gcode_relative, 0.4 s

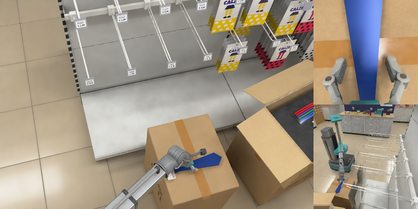R 430 -806 527, 0 -54 -84, -100 0 0, 57. Camera -122 -340 2102, 49 -21 -84, -29 -95 7

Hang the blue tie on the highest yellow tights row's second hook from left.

G91 G1 X0.2 Y-12.1 Z-7.6 A4.6 B-0.1 C0.1 S56.8
